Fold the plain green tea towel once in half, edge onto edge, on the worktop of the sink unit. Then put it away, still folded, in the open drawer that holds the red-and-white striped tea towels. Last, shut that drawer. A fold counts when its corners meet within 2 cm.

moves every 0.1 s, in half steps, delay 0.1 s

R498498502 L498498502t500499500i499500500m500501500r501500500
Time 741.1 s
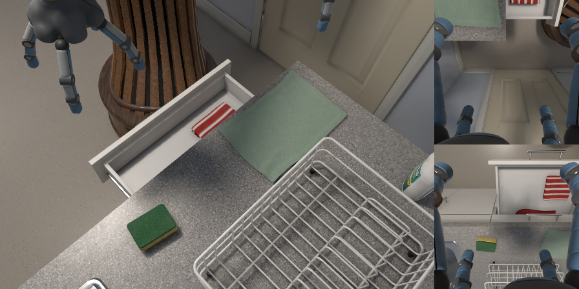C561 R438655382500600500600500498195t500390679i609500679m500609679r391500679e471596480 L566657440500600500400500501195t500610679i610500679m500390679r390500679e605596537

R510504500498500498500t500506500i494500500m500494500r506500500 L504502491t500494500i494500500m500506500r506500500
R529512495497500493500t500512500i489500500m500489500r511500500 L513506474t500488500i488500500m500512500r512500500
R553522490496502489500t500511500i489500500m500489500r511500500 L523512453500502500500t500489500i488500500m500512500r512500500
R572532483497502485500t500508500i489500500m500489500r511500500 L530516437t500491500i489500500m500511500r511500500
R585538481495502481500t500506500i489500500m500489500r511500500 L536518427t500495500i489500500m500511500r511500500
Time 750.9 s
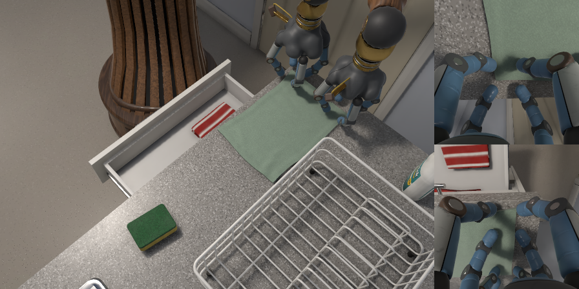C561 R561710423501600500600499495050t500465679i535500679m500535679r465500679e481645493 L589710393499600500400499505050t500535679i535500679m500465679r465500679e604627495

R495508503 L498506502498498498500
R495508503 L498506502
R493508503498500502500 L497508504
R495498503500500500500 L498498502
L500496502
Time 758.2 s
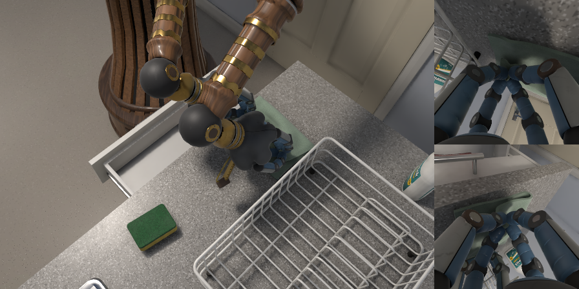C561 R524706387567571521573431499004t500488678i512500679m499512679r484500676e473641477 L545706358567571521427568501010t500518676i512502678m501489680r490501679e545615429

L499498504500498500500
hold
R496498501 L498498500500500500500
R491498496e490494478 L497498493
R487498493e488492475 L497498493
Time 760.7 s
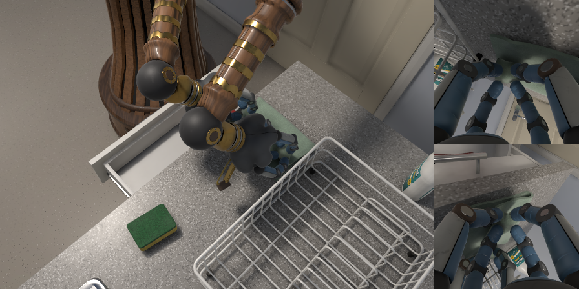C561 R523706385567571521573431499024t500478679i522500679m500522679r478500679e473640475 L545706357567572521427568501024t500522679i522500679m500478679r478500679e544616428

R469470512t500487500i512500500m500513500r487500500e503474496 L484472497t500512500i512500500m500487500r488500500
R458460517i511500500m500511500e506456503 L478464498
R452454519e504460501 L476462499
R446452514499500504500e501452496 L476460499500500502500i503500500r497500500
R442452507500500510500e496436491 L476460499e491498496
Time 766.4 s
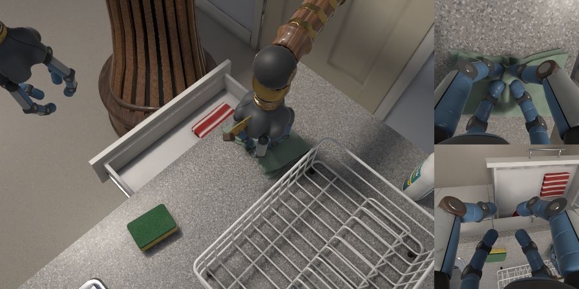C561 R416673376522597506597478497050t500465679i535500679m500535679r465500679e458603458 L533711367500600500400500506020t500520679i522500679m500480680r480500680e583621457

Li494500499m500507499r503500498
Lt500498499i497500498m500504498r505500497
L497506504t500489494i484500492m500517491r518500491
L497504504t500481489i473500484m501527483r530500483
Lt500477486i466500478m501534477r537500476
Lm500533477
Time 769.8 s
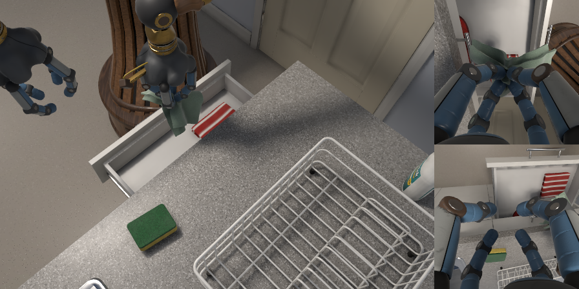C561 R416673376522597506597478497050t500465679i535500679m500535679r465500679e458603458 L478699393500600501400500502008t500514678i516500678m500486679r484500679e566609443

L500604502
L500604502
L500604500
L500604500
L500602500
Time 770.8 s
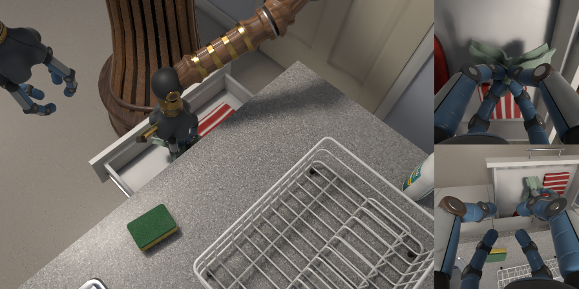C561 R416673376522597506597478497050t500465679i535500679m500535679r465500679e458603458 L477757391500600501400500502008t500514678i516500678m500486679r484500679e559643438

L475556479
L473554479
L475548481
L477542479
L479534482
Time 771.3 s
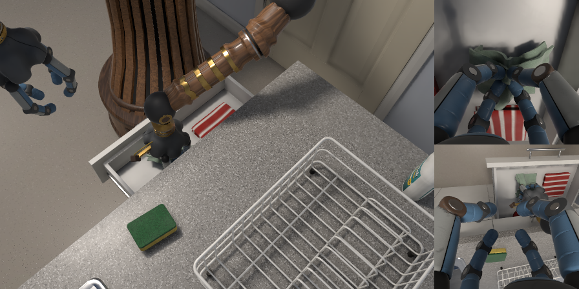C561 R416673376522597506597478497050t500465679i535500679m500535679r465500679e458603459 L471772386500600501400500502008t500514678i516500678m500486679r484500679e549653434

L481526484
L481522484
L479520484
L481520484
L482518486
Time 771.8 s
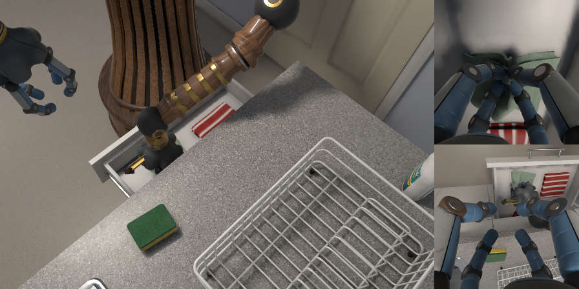C561 R416673376522597506597478497050t500465679i535500679m500535679r465500679e458603459 L465781380500600501400500503008t500514678i516500678m500486679r484500679e540659431

L489508492
hold
L498500502
hold
hold
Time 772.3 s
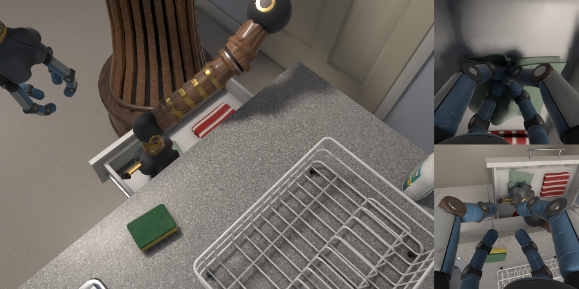C561 R416673376522597506597478497050t500465679i535500679m500535679r465500679e458603459 L463784378500600500400500502008t500514678i516500678m500486679r484500679e537661431

L498502502
L498506502
L498510502
L498512500
L500496502
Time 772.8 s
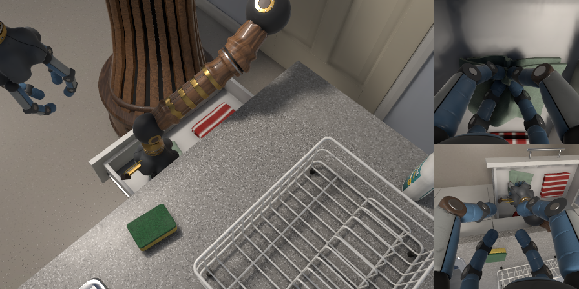C561 R416672376522597506597478497050t500465679i535500679m500535679r465500679e458603458 L463784378500600500400500503008t500514678i515500678m500486679r484500679e536662431

hold
L500502502
hold
hold
hold
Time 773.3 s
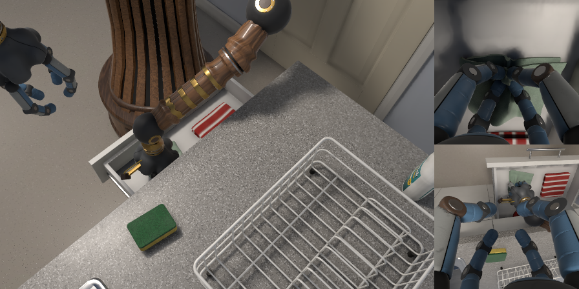C561 R416673376522597506597478497050t500465679i535500679m500535679r465500679e458603458 L463784378500600500400500503008t500514678i515500678m500486679r484500679e536661431

Lt500482488i473500481m500528480r530500479
Lt500498495i491500492m500510491r511500490
Lt500516499i514500499m500485498r487500498
Lt500521501i524500501m500475500r477500500
Lt500525502i525500502m500473502r475499501
Lt500517502i516500503m500483503r483500502
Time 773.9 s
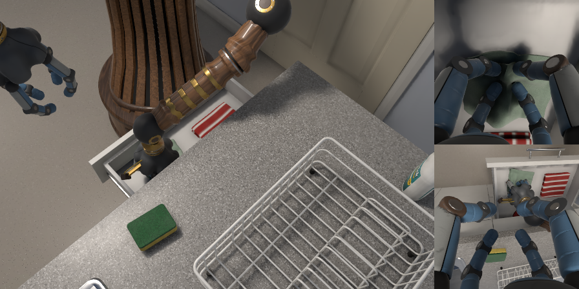C561 R416673376522597506597478497050t500465679i535500679m500535679r465500679e458603458 L463784378500600500400500503041t500531678i531500677m500470677r470500677e536661431

Lt500512501i508500501m500491501r491500501
Li504500501
Lt500498499i498500499m500502499r502500499
Lt500489497i488500496m500512496r512500496
Lt500481494i478500491m500523491r522500491
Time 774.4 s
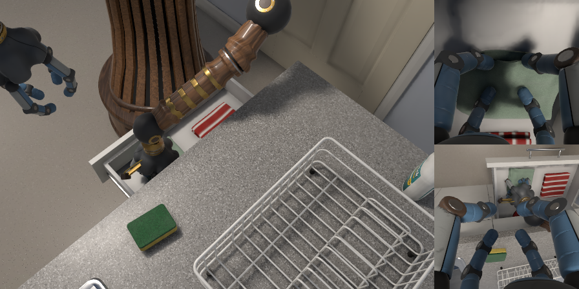C561 R416673376522597506597478497050t500465679i535500679m500535679r465500679e458603459 L463784378500600500400500502063t500543678i539500678m500460678r460500678e536661431

Lt500479491i473500487m500528487r527500487
Lt500488495i484500493m500516493r516500493
Lt500499501i499500502m500501502r501500502
Lt500505505i508501507m500491507r492500507
Lt500505504i509501506m500491506r491500506
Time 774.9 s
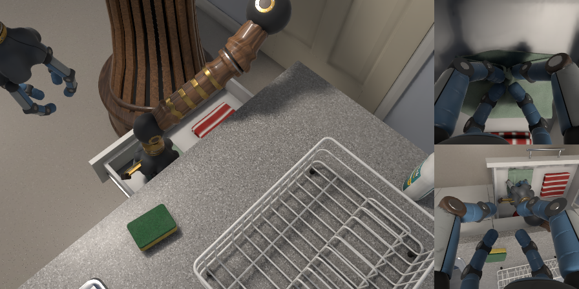C561 R416673376522597506597478497050t500465679i535500679m500535679r465500679e458603459 L463784378500600500400500502022t500525673i518499670m500483670r482500670e536661431

Lt500503503i507500504m500492504r493500504
Lt500503502i506500503m500494503r494500503
Li505500503m500495503r495500503
Lt500502501
Lt500502501i503500501m500497501r497500501
Li503500501m500497501r497500501
L497484504498498500500t500502501
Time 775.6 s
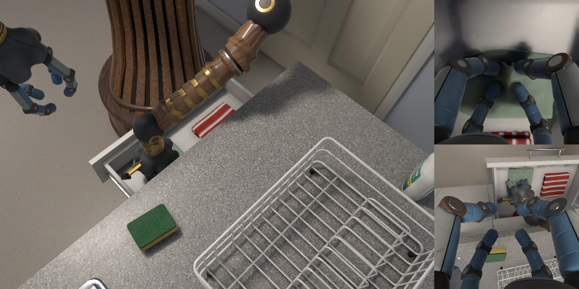C561 R416673376522597506597478497050t500465679i535500679m500535679r465500679e458603459 L463784378500600500400500502039t500531677i528500677m500472677r471500677e536661431

L495462507m500498501r498500501
L492440509496500497500t500503501i504500501m500496501r496500501
L490426510495500495500t500508501i509500501m500491501r491500501
L488418512497500495500
L488416512497500495500
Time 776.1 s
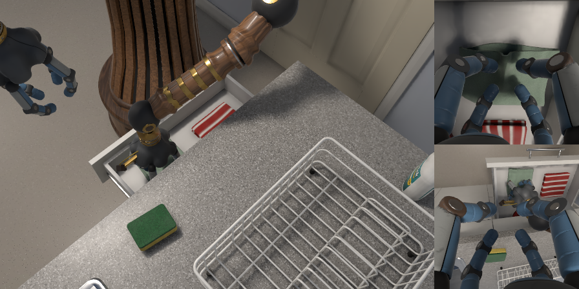C561 R416673376522597506597478497050t500465679i535500679m500535679r465500679e458603459 L462773379502600497400502502049t500535679i534500678m500466678r466500678e539653429

L490418512497500495500
L490420512497500495500i501500500
L490430510499500496500
L490444508499500496500
L493468507
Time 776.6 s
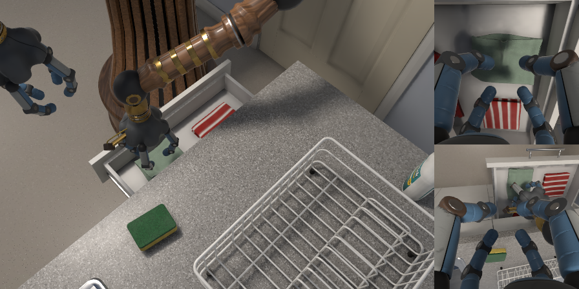C561 R416673376522597506597478497050t500465679i535500679m500535679r465500679e458603458 L459751382505600493400505502059t500540679i539500679m500461679r460500679e542639428

L495488503
hold
L500498502
L500498502t500498500i499500500m500501500r501500500
L502512500t500495500i495500500m500504500r505500500
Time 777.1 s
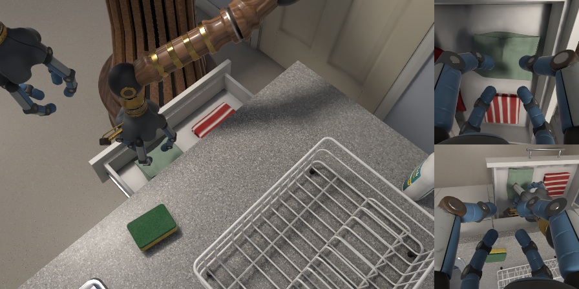C561 R416673376522597506597478497050t500465679i535500679m500535679r465500679e458603459 L458747383506600493400506502059t500540679i539500679m500461679r460500679e541636427

L504534499502500502500t500499500i499500500m500501500r501500500
L509556496505500505500t500493497i490500496m500510496r510500496
L513574494505500505500t500498500i498500500m500502500r502500500
L513584494505500505500t500494498i492500497m500508497r508500497
L511584494505500505500t500490496i486500494m500513494r514500494e495568513
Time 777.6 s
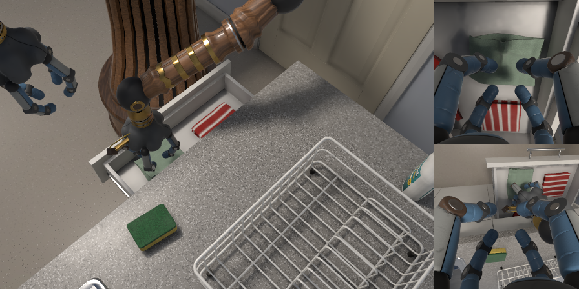C561 R416673376522597506597478497050t500465679i535500679m500535679r465500679e458603459 L461759381504600497400504502046t500533678i532500677m500468677r467500677e541644428

L511574496503500505500t500502501i503500502m500498502r498500502
L506564499501500504500i507500504r493500504
L504552501t500507503
L500542502
L500524500r499500500
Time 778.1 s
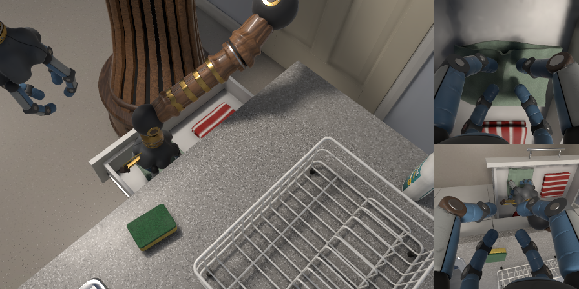C561 R416673376522597506597478497050t500465679i535500679m500535679r465500679e458603459 L463779380500600500400500502048t500534679i533500679m500467679r466500679e539658431

L500508502
hold
hold
hold
L498502502
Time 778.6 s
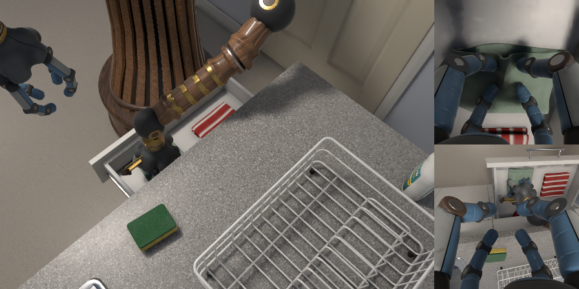C561 R416673376522597506597478497050t500465679i535500679m500535679r465500679e458603459 L463782380500600500400500502049t500535679i534500679m500466679r466500679e539660431

L498506500
L498508502
L498508502
L500508502
L500510502
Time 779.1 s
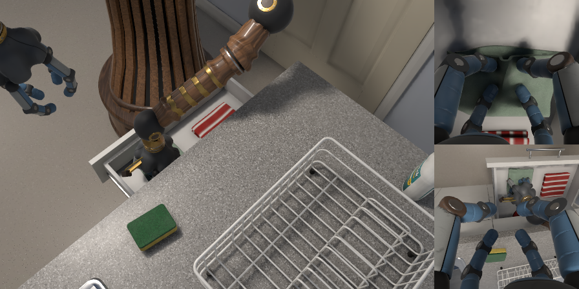C561 R416673376522597506597478497050t500465679i535500679m500535679r465500679e458603459 L463784380500600500400500502049t500535679i534500679m500466679r466500679e538661431

L500498502i501500500
Lm500499500
hold
hold
hold
Lt500501501m499499500
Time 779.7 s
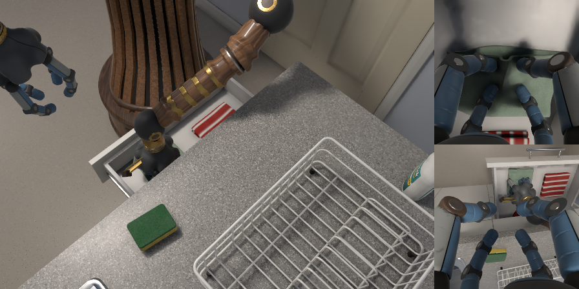C561 R416673376522597506597478497050t500465679i535500679m500535679r465500679e458603458 L463784380500600500400500502049t500535679i534500679m500466679r466500679e538661431

Lt500498500i498500500m499502500r502500500
L498502502t500495500i495500500m500504500r504500500
Lt500495500r504500500
L500502502t500495500i495500500m500504500r505500500
L500504502t500495500i495500500m500504500r505500500
Lt500495500i495500500m500504500r505500500
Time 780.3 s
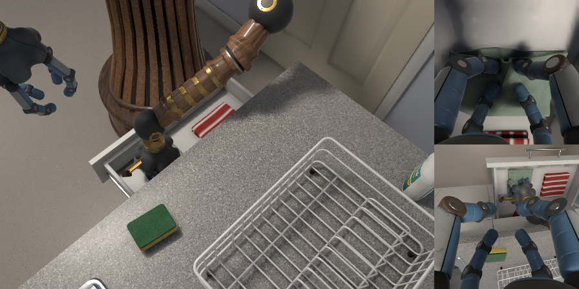C561 R416673376522597506597478497050t500465679i535500679m500535679r465500679e458603458 L463784380500600500400500502039t500529679i529500679m500470679r470500679e538661431

Lt500495500i495500500m500504500r505500500
L499504504t500495500i495500500m500504500r505500500
L499506504t500495500i495500500m500504500r505500500
Lt500495500i495500500m500504500r505500500
L500504502t500495500i495500500m500504500r505500500
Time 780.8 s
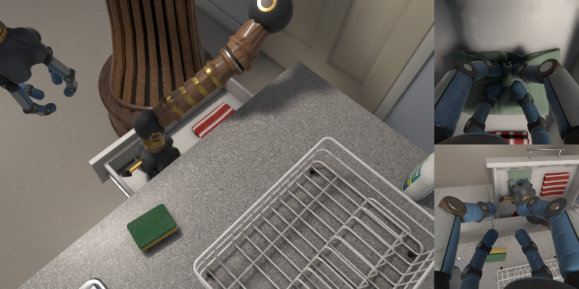C561 R416673376522597506597478497050t500465679i535500679m500535679r465500679e458603458 L463784380500600500400500502027t500521679i523500679m500475679r476500679e538661431

Lt500495500i495500500m500504500r505500500
Lt500495500i495500500m500505500r506500500
Lt500497500i494500500m500505500r506500500
Lt500500499i498501499m500506500r507500499
Lm500507499r502500498
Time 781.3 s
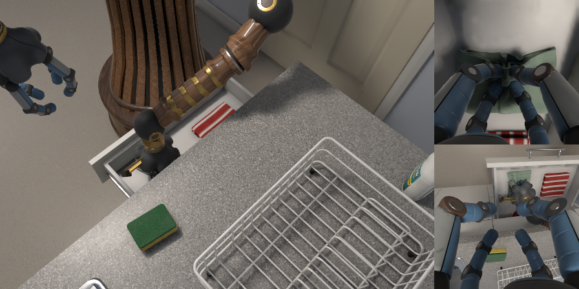C561 R416673376522597506597478497050t500465679i535500679m500535679r465500679e458603458 L463784380500600500400500502018t500517680i518499681m500479680r482500681e538661431

Lm500508499r502500498
Lt500493497i490500495m500509495r511500495
Lt500485493i478500488m500519488r523499488
L499504504t500478487i468500479m500529479r533499479
Lt500478486i467501478m500530478r533500477
L500504502
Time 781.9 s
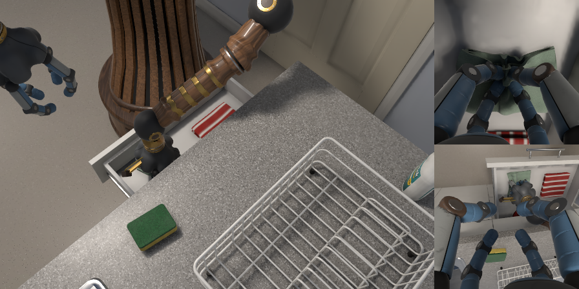C561 R416673376522597506597478497050t500465679i535500679m500535679r465500679e458603458 L463784380500600500400500502010t500514678i516499678m500485678r485500679e538661431

L500504502
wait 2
L501482506
L502462513
L501448514m500529479
L499440516
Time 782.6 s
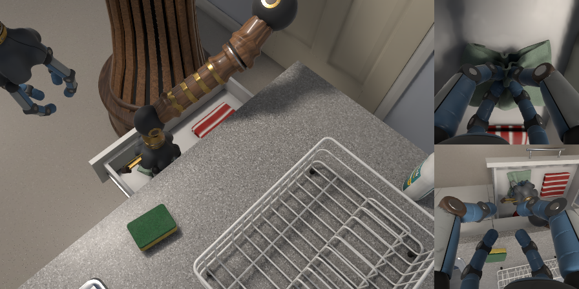C561 R416673376522597506597478497050t500465679i535500679m500535679r465500679e458603458 L464779381500600500400500502010t500514678i516499678m500485678r485500679e540659431

L499436516
L501438516
L501446514
L500456512
L499474508
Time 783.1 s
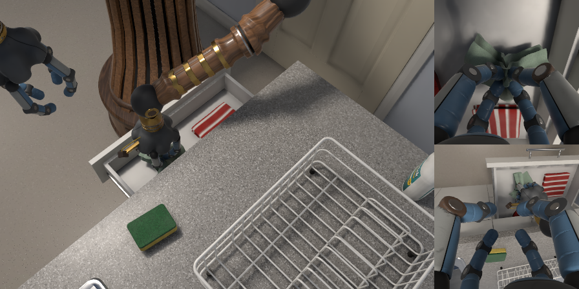C561 R416673376522597506597478497050t500465679i535500679m500535679r465500679e458603458 L464764385500600499400500502010t500514678i516499678m500485678r485500678e546648431

hold
hold
hold
L500498502
hold
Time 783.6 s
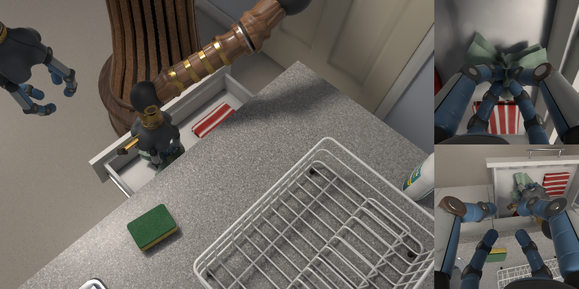C561 R416673376522597506597478497050t500465679i535500679m500535679r465500679e458603458 L464762386500600500400500502010t500514678i516499678m500485678r485500678e547647431

hold
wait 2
L498500500
L494510491
L487520483500498500500
L484528479
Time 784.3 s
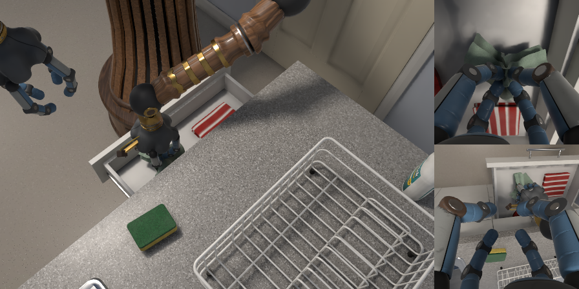C561 R416672376522597506597478497050t500465679i535500679m500535679r465500679e458603459 L463763384500600500400500502010t500514678i516499678m500485678r485500678e546647431

L484532477500500498500
L486532479
L489532484
L492532488
L492532490
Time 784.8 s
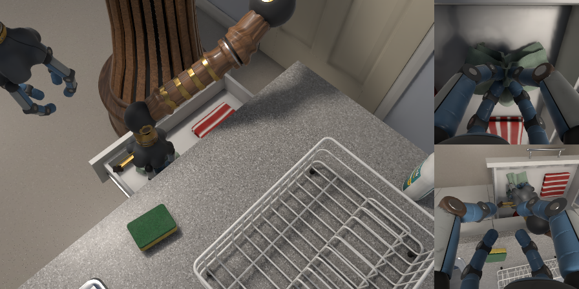C561 R416673376522597506597478497050t500465679i535500679m500535679r465500679e458603459 L460773378501600501400501501010t500514678i516499678m500485678r485500678e537654429

L493530493
L495528495
L495522495
L496520497
L498512500
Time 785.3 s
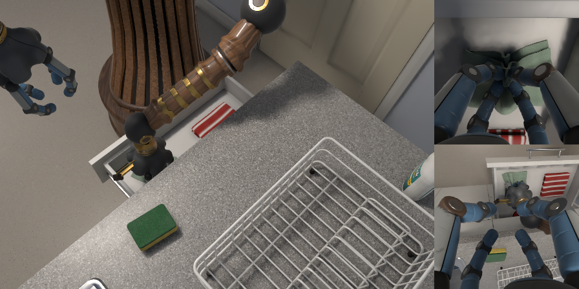C561 R416673376522597506597478497050t500465679i535500679m500535679r465500679e458603459 L459780376501600501400501501010t500514678i516499678m500485678r485500678e533659429

hold
hold
hold
L502492502495500495500
L502488500488500490500
L502482500481500484500
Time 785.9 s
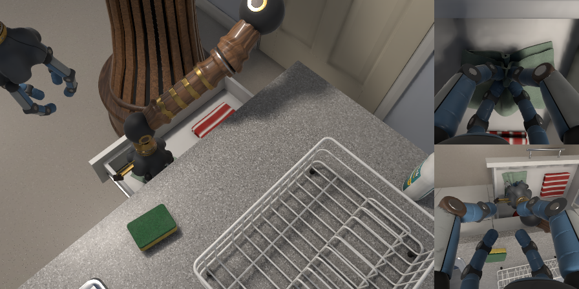C561 R416673376522597506597478497050t500465679i535500679m500535679r465500679e458603459 L459782376502600499400502501010t500514678i516499678m500485678r485500678e532659428

L504478501477500479500
L504476499476502477500
L504478499476502477500
L502482500479500480500
L500488500486500487500
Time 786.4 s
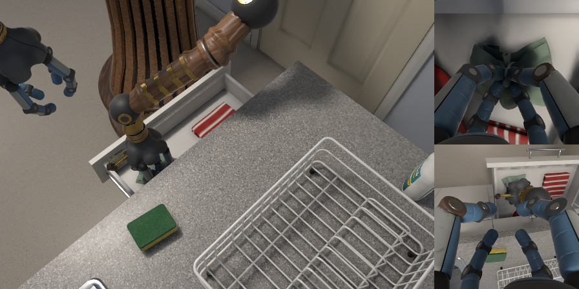C561 R416673376522597506597478497050t500465679i535500679m500535679r465500679e458603459 L461776374521595477402521499010t500514678i516499678m500485678r486499678e527651425

L500494500493500493500
hold
L500498502r531501479
hold
L498496502
L500488498506500503500
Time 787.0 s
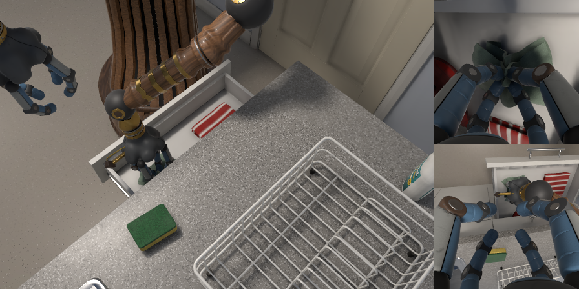C561 R416673376522597506597478497050t500465679i535500679m500535679r465500679e458603459 L462775374526593473403526498010t500514678i516499678m500485678r486499678e524650423

L503476496511500508500
L505466493514500513500
L506462491515500515500
L506466489513500515500
L505474495512500510500
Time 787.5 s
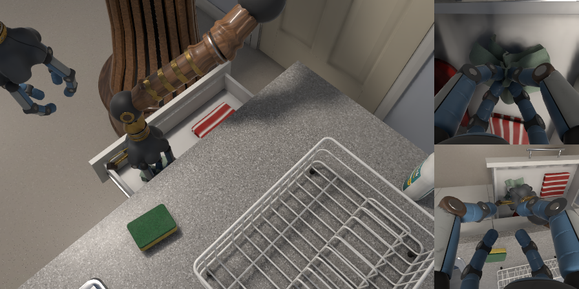C561 R416673376522597506597478497050t500465679i535500679m500535679r465500679e458603459 L462768372516597483401516500010t500514678i516499678m500485678r486499678e530646425

L502486498507500505500
hold
L498498502
hold
hold
hold
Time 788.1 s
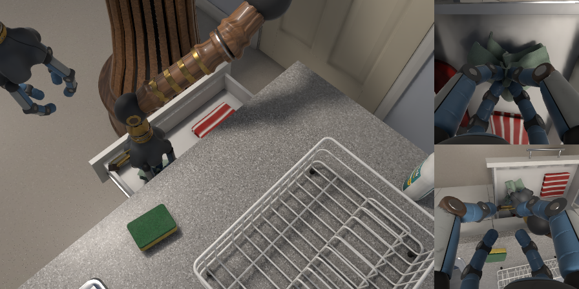C561 R416673376522597506597478497050t500465679i535500679m500535679r465500679e458603459 L463766372512598487401512501010t500514678i515499678m500485678r486499678e534645425

hold
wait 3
L500496502
L502486502498500500500
L504476503496500497500
L508470500
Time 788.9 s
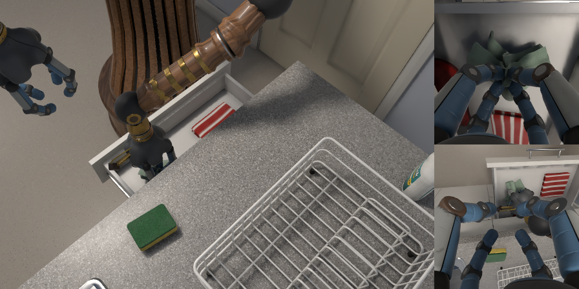C561 R416673376522597506597478497050t500465679i535500679m500535679r465500679e458603459 L463764372513598486401513501010t500514678i515499678m500485678r486499678e534644426

L511472496498500498500
L515478495498500498500
L515486495
L511492496
L502496498
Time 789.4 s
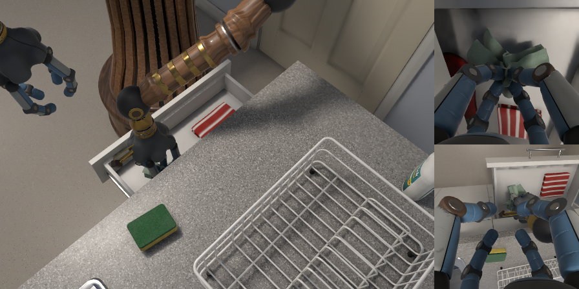C561 R416673376522597506597478497050t500465679i535500679m500535679r465500679e458603459 L467759370514598485401514501010t500514678i515499678m500485678r486499678e537640426

hold
hold
hold
hold
hold
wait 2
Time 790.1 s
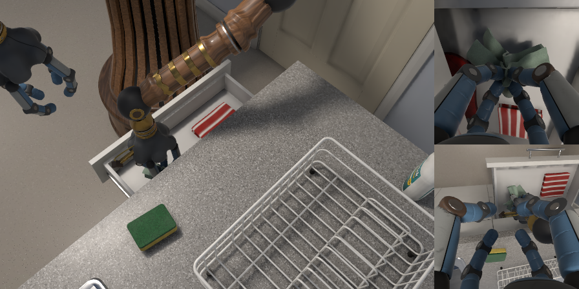C561 R416673376522597506597478497050t500465679i535500679m500535679r465500679e458603459 L467758370514598485401514501010t500514678i515499678m500485678r486499678e537640426

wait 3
L491508496
L482518488502500502500
L478526490505500505500
L479526494505500505500
L481526505507500507500
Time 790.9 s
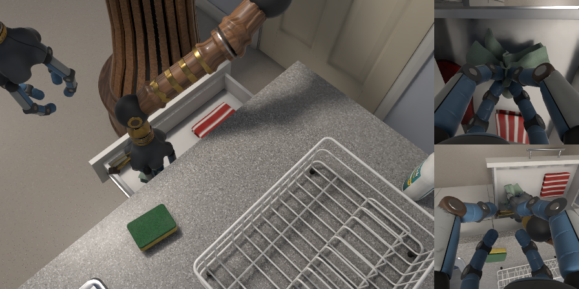C561 R416673376522597506597478497050t500465679i535500679m500535679r465500679e458603459 L464762368512598487401513501010t500514678i515499678m500485678r486499678e534643425

L481526513508500510500
L482526519508500510500
L486524522507500507500
L487524526507500507500
L489524526507500507500e502534509
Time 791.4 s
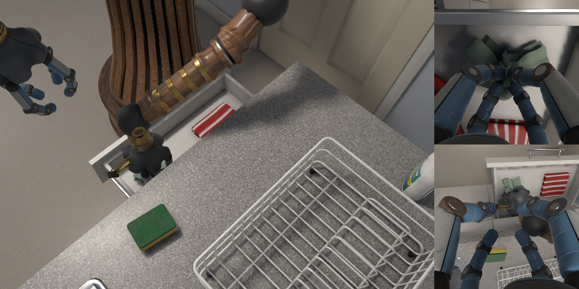C561 R416673376522597506597478497050t500465679i535500679m500535679r465500679e458603459 L459771372505600495400505501010t500514678i515499678m500485678r486499678e533650426

L489524526505500505500e500534508
L491524525505500505500
L494522519
L497524514m500529480
L500524512
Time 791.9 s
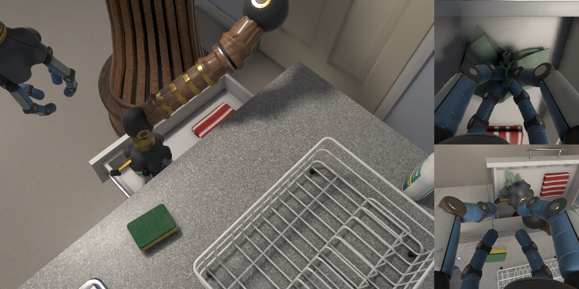C561 R416673376522597506597478497050t500465679i535500679m500535679r465500679e458603459 L457778378500600500400500501010t500514678i515499678m500485678r486499678e534657428

L500522510
L501514506
L499504504
hold
hold
L502480500
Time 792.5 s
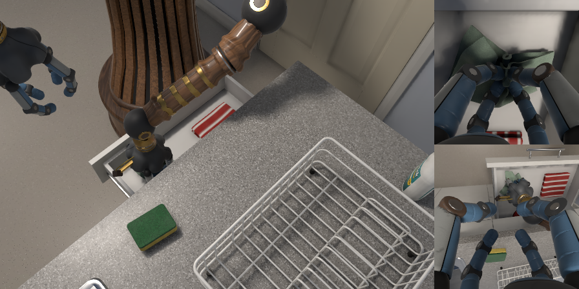C561 R416673376522597506597478497050t500465679i535500679m500535679r465500679e458603459 L457782379500600500400500501010t500514678i515499678m500485678r486500678e533660429

L507458497498500498500
L511440494495500495500
L511432494495500495500
L511430494497500495500
L511430494497500493500
